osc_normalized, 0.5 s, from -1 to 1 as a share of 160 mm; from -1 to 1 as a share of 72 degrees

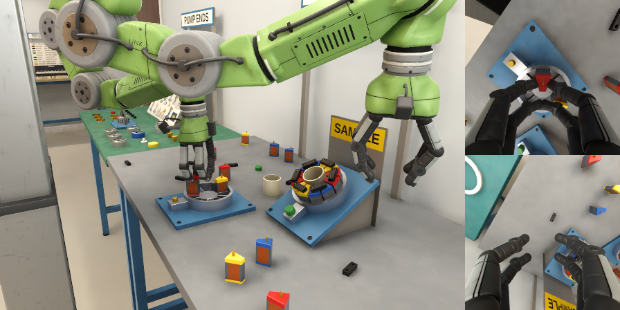R 391 -462 1077, 11 9 -99, -65 76 0, 40, tips 18 -28 147, 18 28 147, -18 28 147, -18 -28 147. L 249 -58 955, 5 -5 -100, 72 70 0, 10, tips 18 13 145, 18 -13 144, -18 -5 142, -18 5 142. Base. Camera -62 -785 1263, 46 83 -31, 88 -48 -1

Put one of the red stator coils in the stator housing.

[-0.003, 0.003, 0.003, 0.000, 0.000, 0.000, 0.35, 0.000, 0.000, 0.000, 0.000, 0.000, 0.000, 0.000, 0.000, 0.000, 0.000, 0.000, 0.000, 0.002, -0.001, -0.017, 0.000, 0.000, 0.000, 1.00, -0.001, -0.024, -0.021, 0.000, 0.023, -0.025, 0.000, 0.019, -0.021, 0.000, -0.021, -0.021, 0.000, 0.000, 0.000]
